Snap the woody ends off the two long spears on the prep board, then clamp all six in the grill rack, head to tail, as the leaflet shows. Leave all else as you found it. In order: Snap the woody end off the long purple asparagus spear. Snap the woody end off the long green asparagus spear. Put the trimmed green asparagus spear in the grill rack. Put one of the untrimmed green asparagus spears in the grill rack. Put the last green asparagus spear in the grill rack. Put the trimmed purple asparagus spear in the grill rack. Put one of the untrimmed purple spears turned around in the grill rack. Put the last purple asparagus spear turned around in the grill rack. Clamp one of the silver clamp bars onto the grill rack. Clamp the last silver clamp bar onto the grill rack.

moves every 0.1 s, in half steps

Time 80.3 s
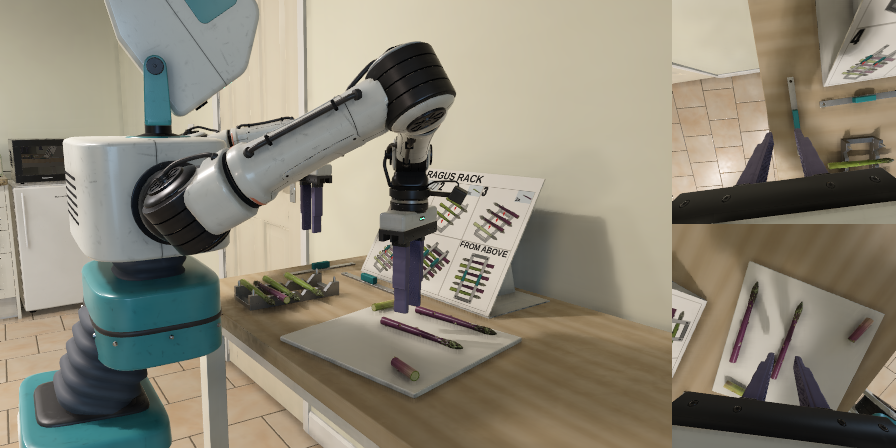C511 R530584487500600500441500419036e520494416 L483572612499600500555501417039e409519607

R523510482500526500500e509528478
R517510486498520499500
R511512491500512500500
R506512494500506500500
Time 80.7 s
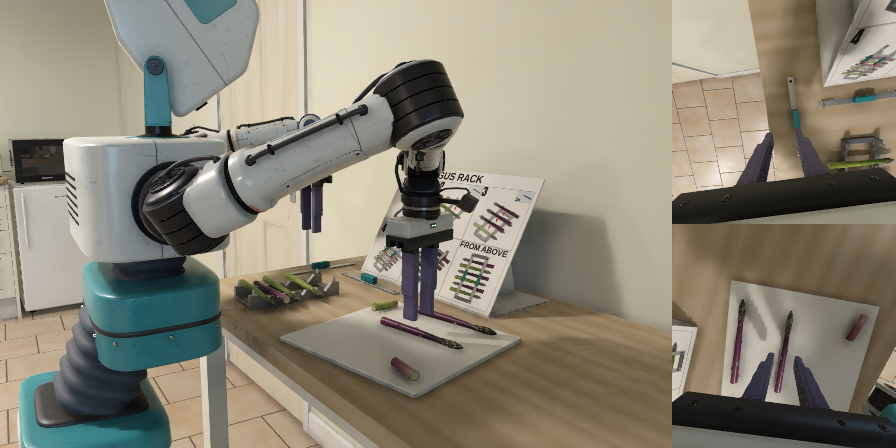C511 R534586484499600500429500430036e521498413 L483572612499600500555501417039e409519607

R503512497
R502514501
R499516502
R498518499
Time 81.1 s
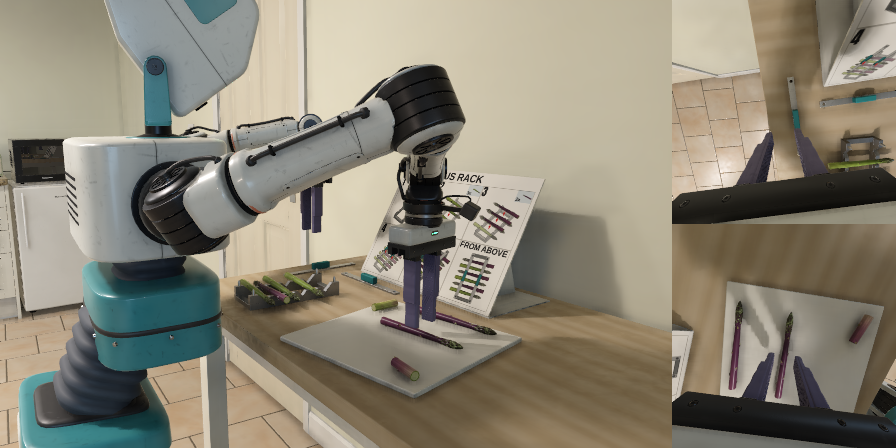C511 R534589484499600500428500430036e522500413 L483572612499600500555501417039e409519607

R498520499
R500518500501502498500
R499516502
R500512500500500500500
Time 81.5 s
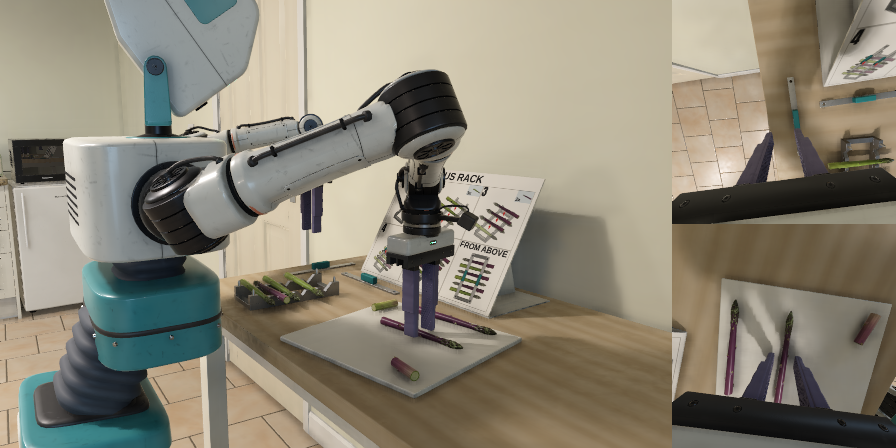C511 R534593484500600500428500431036e523501414 L483572612499600500555501417039e409519607

R500508500
R502504501
hold
hold
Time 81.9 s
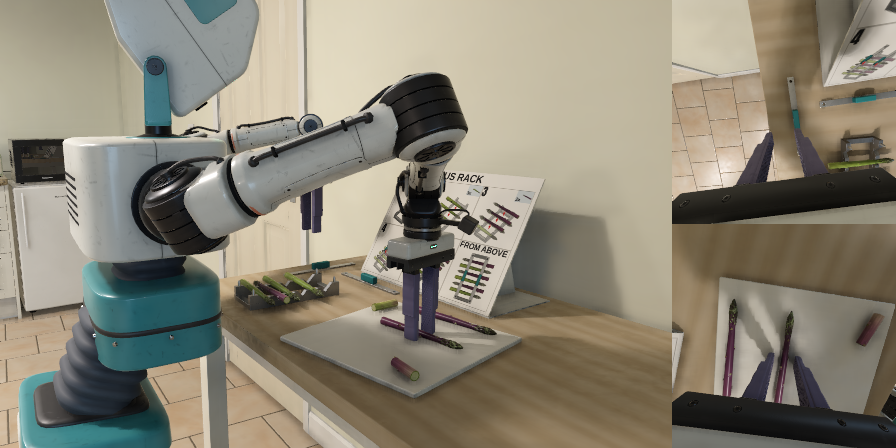C511 R534594484500600500428500431036e523502414 L483572612499600500555501417039e409519607

R500500500500500500494
hold
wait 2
R500500500500500500494
R500500500500500500494
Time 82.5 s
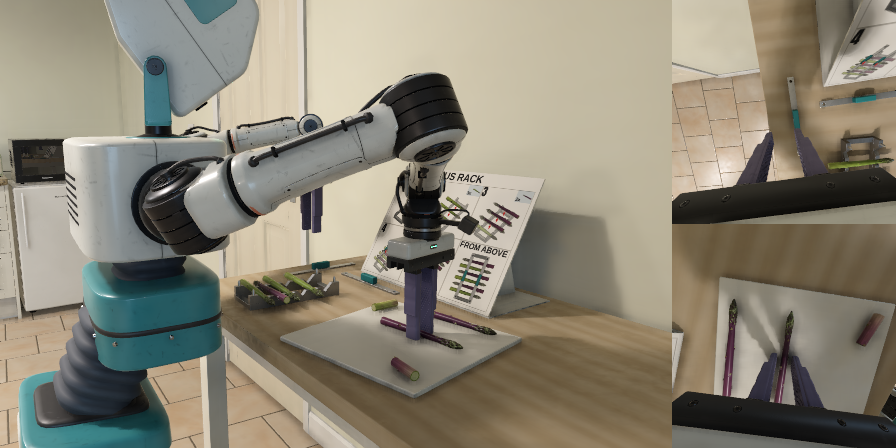C511 R534594484500600500428500431026e523502414 L483572612499600500555501417039e409519607

R500498500500500500494
R500498500500500500494
R500500500500500500494
R500500500500500500494
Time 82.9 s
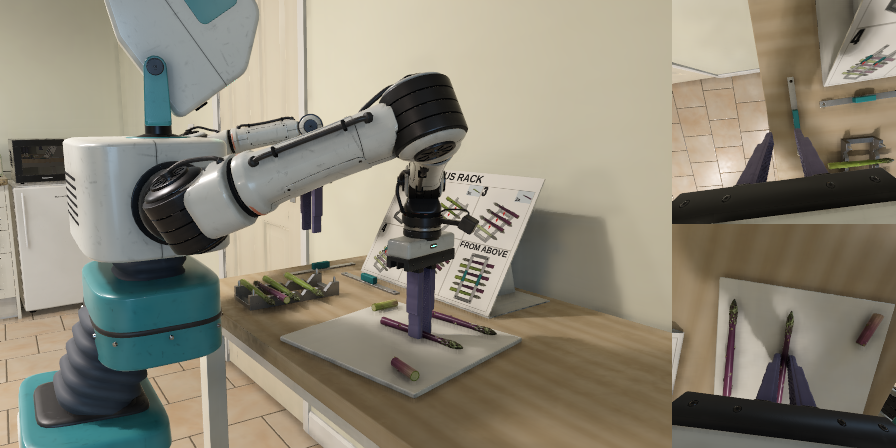C511 R534594484500600500428500431014e523501414 L483572612499600500555501417039e409519607

R500500500500500500495
R500500500500500500496
hold
R500500500500500500497
R500500500500500500497
R500500500500500500497
R500500500500500500497
R500500500500500500497
R500500500500500500497
R500498500500500500497
R500486500500500500497
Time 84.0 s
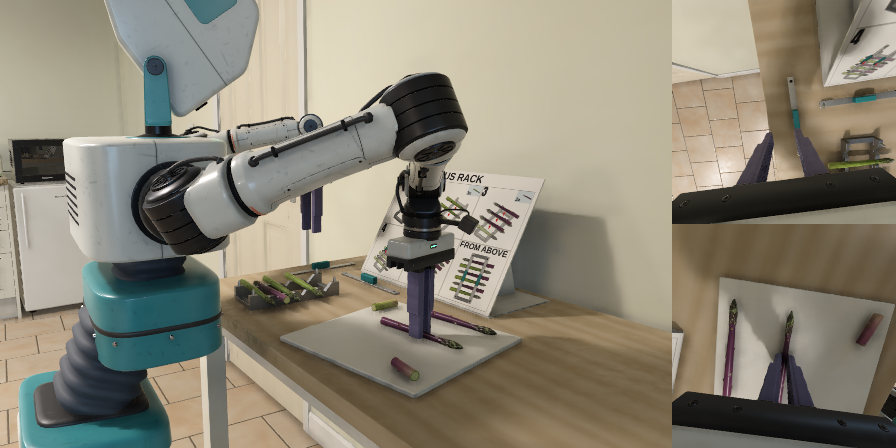C511 R534594484500600500428500431011e523501414 L483572612499600500555501417039e409519607

R500472500500500500497
R500464500500500500497
R500460500500500500497
R500464500500500500497
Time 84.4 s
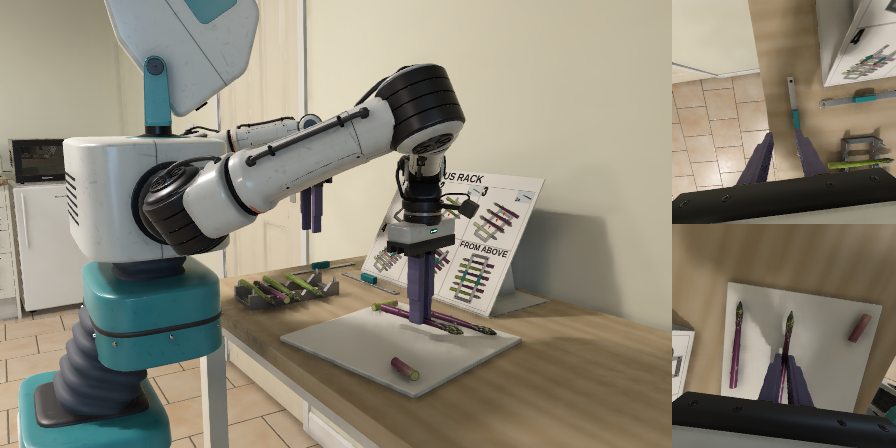C511 R534587484500600500428500431011e521499412 L483572612499600500555501417039e409519607

R497472501500500500504
R500484500
R499492502500498500500
R494496505499494502500
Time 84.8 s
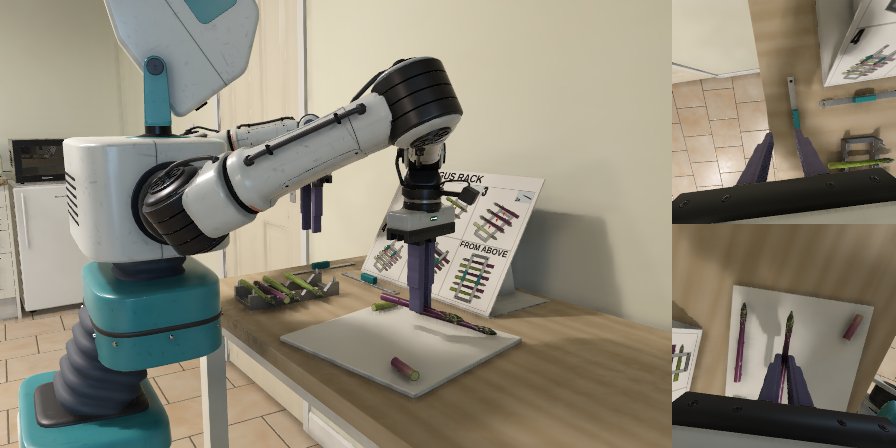C511 R534582484500600500428500430011e521497412 L483572612499600500555501417039e409519607

R491498508500488500500
R487498515500482500500
R481496519500476500500
R478498524500470500500
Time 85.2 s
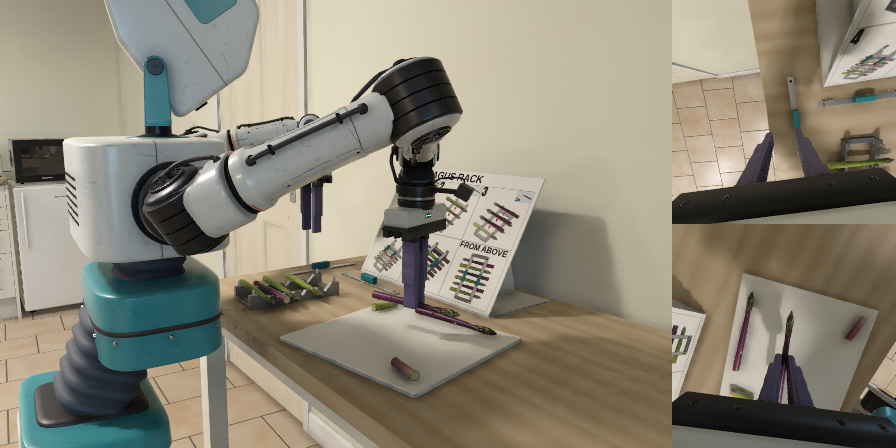C511 R531582487500600500438500421011e521497414 L483572612499600500555501417039e409519607

R476498528500466500500
R476498530500464500500
R475498532500464500500
R473498531502464501500
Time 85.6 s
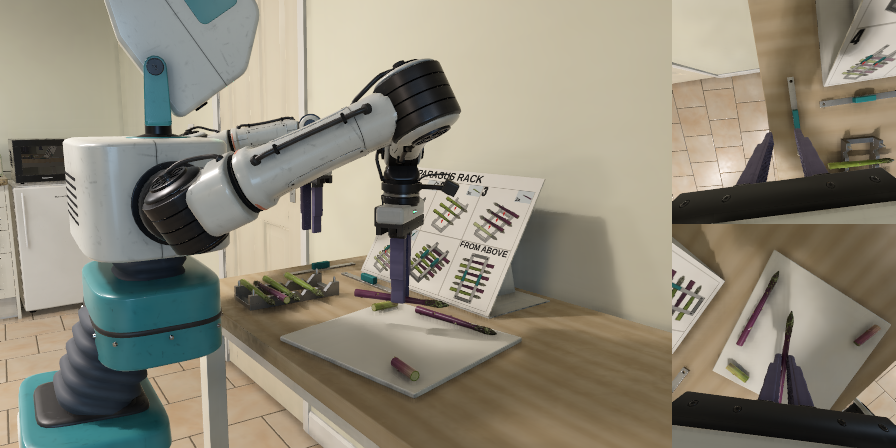C511 R526581494500600500462500407011e522497421 L483572612499600500555501417039e409519607

R473498531502462501500
R472500529500462500500e501496530
R473500527500464500500
R474500528502464501500
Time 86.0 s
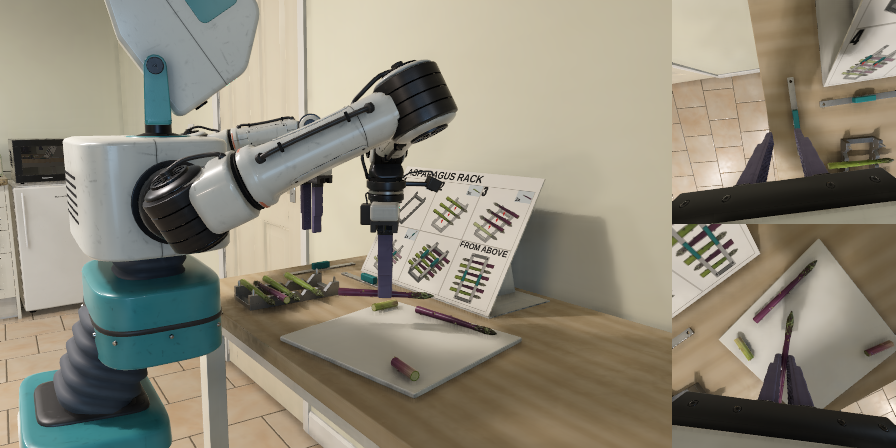C511 R520581500500600500490500400011e522497427 L483572612499600500555501417039e409519607

R476500528502462501500
R476500530500462500500
R472500529500464500500
R472498529500464500500
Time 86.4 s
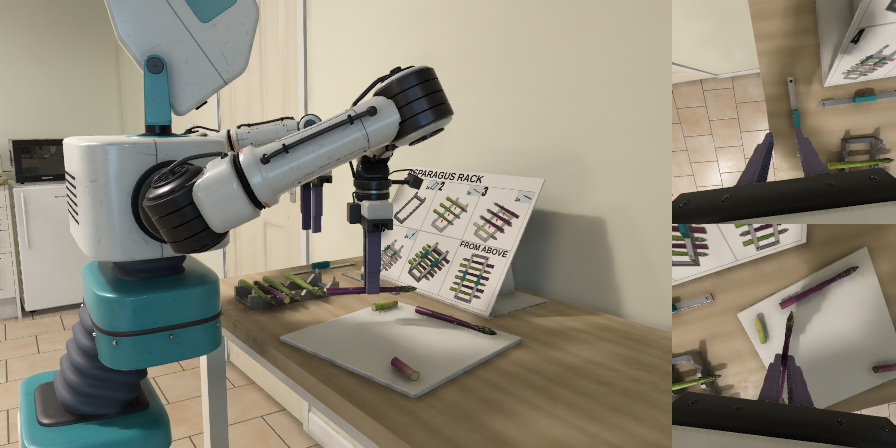C511 R514581507500600500519500402011e522498433 L483572612499600500555501417039e409519607

R474498529500464500500
R474500529500462500500
R474502528502462501500
R474500529502464501500
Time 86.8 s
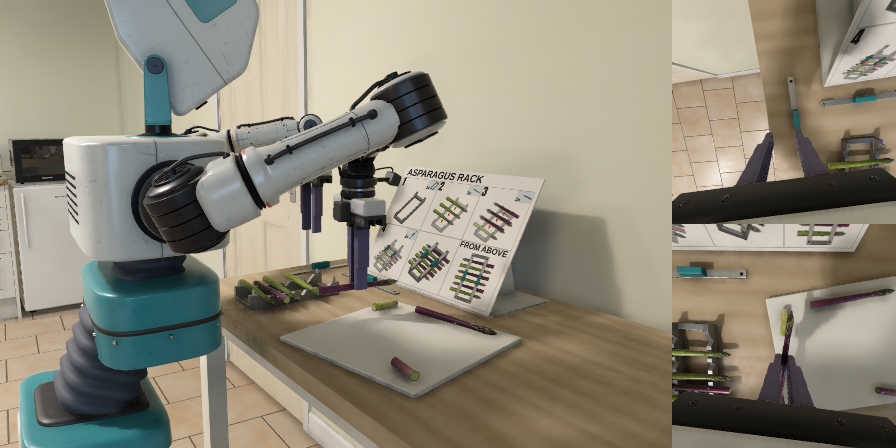C511 R508581513500600500547500412011e522499440 L483572612499600500555501417039e409519607

R471500531500464500500
R471500531500462500500
R473500531500462500500e489500534
R476500530500464500500
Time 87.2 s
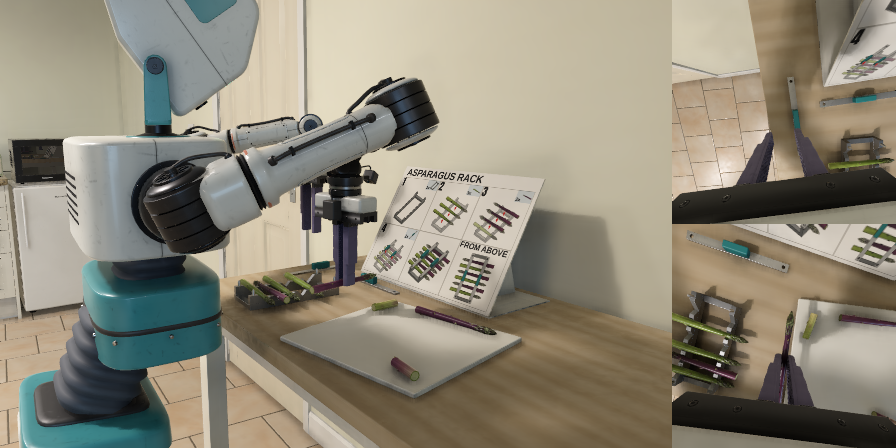C511 R502581520500600500570500429011e520500448 L483572612499600500555501417039e409519607

R476500530502464501500
R474498529502464501500
R474500529500464500500
R475500532500462500500
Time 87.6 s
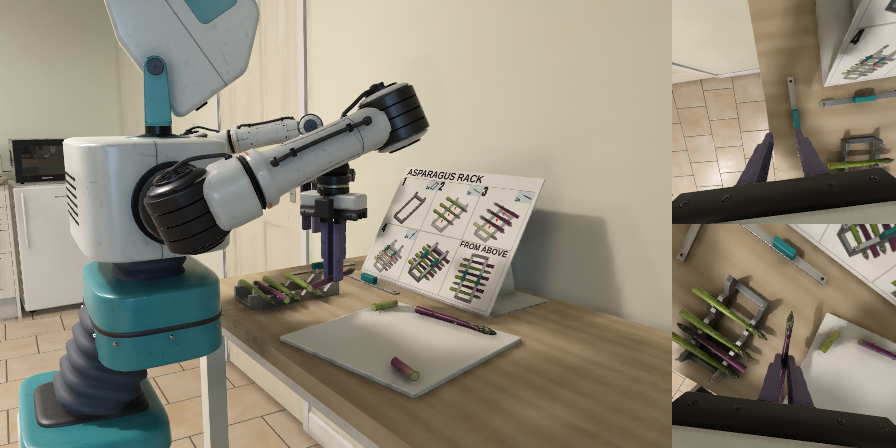C511 R496581526500600500587500451011e518501456 L483572612499600500555501417039e409519607

R473500531500462500500
R474500529500464500500
R472500529502464501500
R472500529502462501500
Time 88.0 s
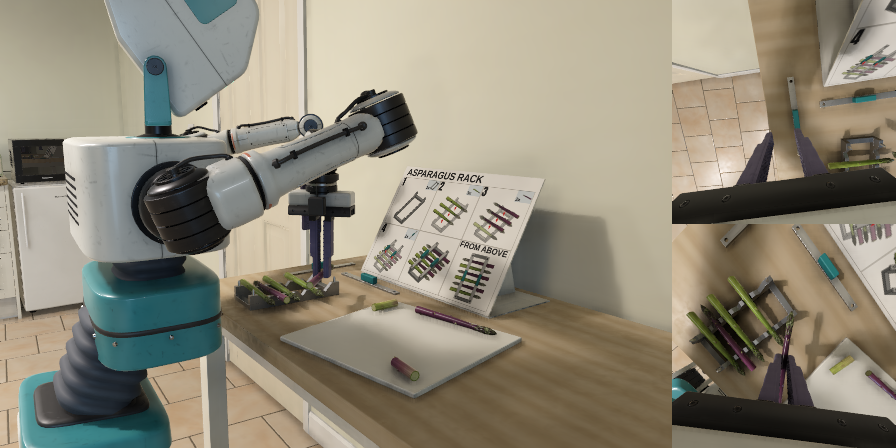C511 R490581533500600500598500479011e515504463 L483572612499600500555501417039e409519607

R476498530501462498500
R473500531500464500500
R473502531500464500500
R474502529502462501500
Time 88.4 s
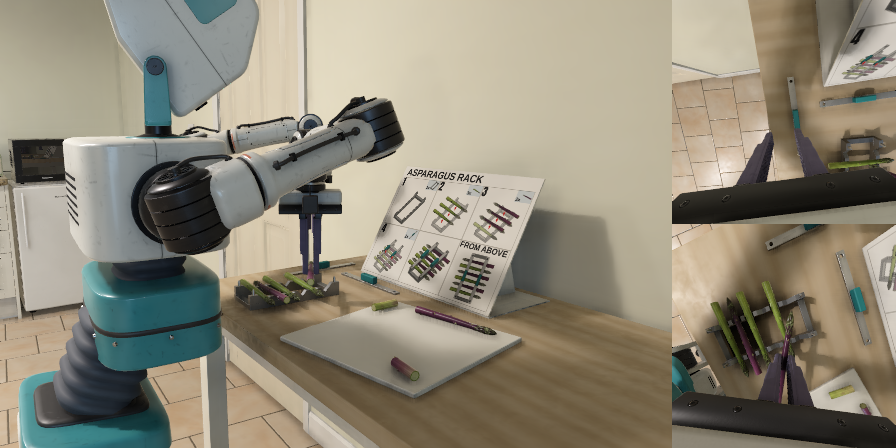C511 R484581540500600500600500508011e511506471 L483572612499600500555501417039e409519607

R474502528502462501500
R474506528500464500500
R474508528500466500500
R476508524501470498500
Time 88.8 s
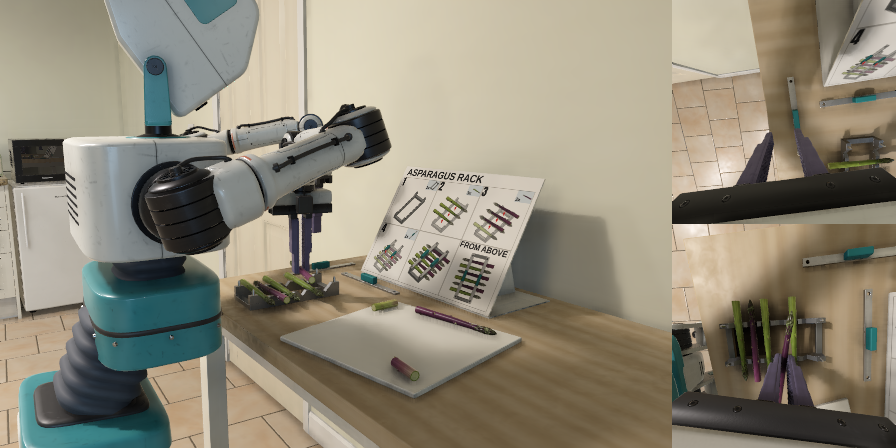C511 R478582546500600500593500536011e507508477 L483572612499600500555501417039e409519607

R481508519503474499500
R484508516502480501500
R490508512499486502500
R496510507
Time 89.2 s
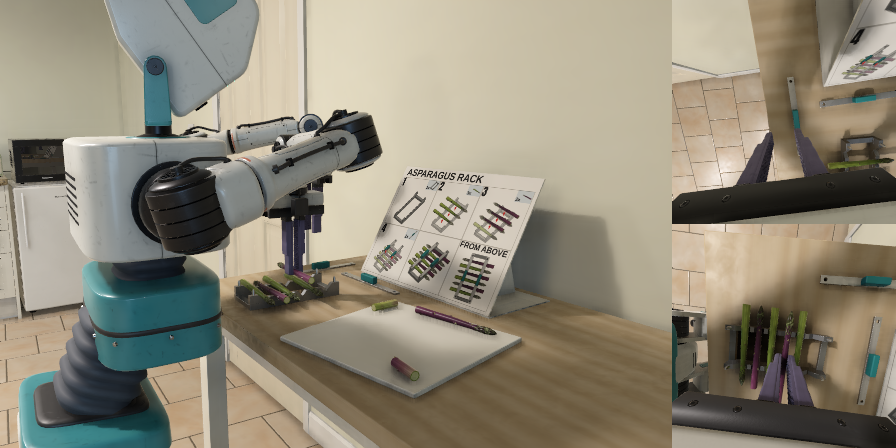C511 R475584550500600500586500550011e504511481 L483572612499600500555501417039e409519607

R499510504500498500500
R499510502
R498510499
R498512499
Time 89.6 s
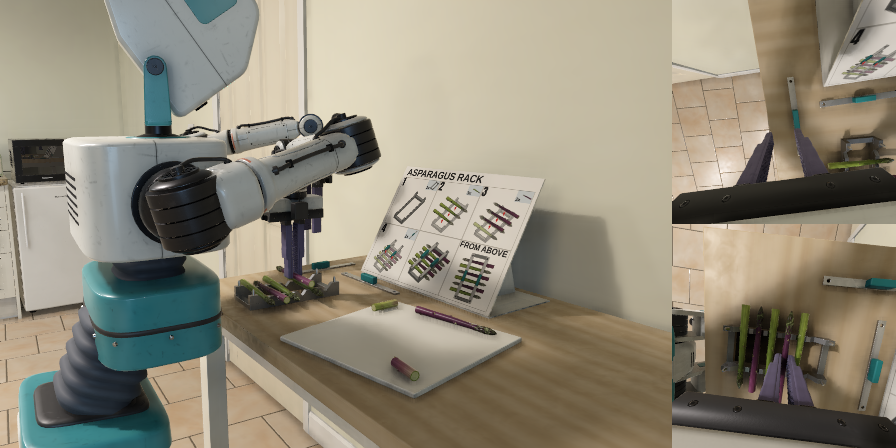C511 R475586550500600500586500551011e504512482 L483572612499600500555501417039e409519607

R500514500
R500514500
R501514498
R501514498
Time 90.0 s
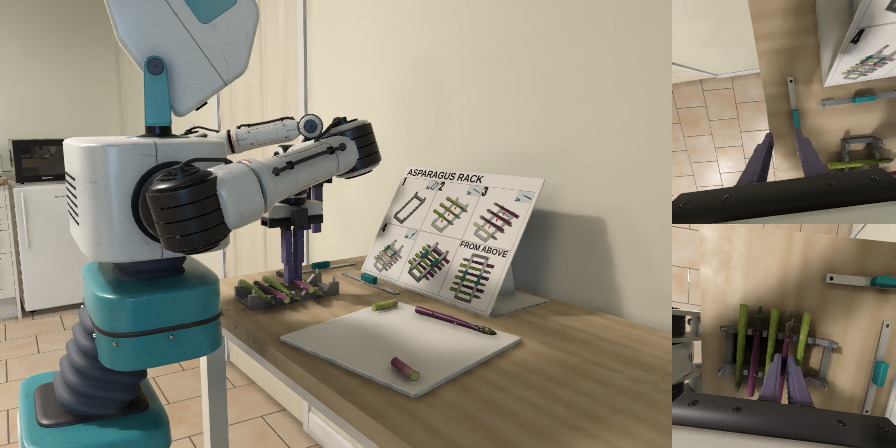C511 R474589550500600500586500551011e504513482 L483572612499600500555501417039e409519607

R502512501
R501510503
R499506502
hold
